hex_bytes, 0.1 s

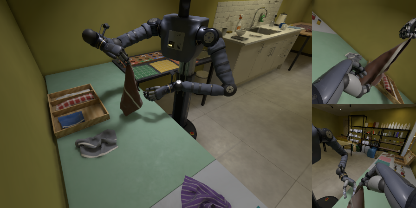R -153 335 827, 52 81 27, 72 -25 -65, 0, tips 10 53 122, 20 43 123, 3 56 129, -12 47 122, -28 49 109. L -55 553 852, -92 21 32, 33 0 95, 26, tips 15 -26 124, 21 -67 125, 4 -68 126, -13 -68 122, -28 -70 109. Base. Camera 732, 1 61 79, 100 -2 0

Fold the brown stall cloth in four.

800800800800800800FFF8008008008008008008008008008008008008008008007EA81380E86A8157D4BB7800800800800800800800800800800800800800800800800800800
